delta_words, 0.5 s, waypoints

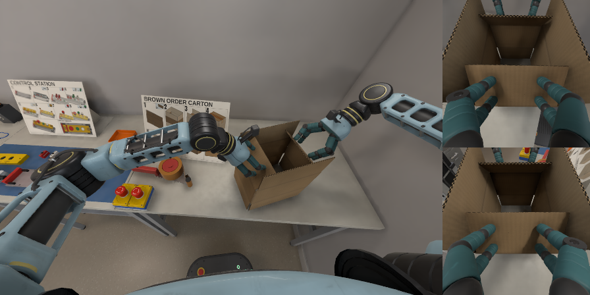R 301 399 336, -64 75 -18, -27 0 96, 64, tips 19 -40 131, 19 40 131, -19 40 131, -19 -40 131. L 103 399 280, 65 74 17, 27 -1 -96, 63, tips 18 40 131, 19 -39 131, -19 -40 131, -19 40 131. Base. Head -6 50. Camera 1486, 0 77 64, 100 0 0

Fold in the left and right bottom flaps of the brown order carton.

R left 49 down 23 near 14 tipaway 1 tipright 2 close 1t500500500i500500501m500501501r500500501 L right 48 down 23 away 13 tipnear 1 tipleft 3 open 1t500500500i500500500m500500501r500500500 B500500500
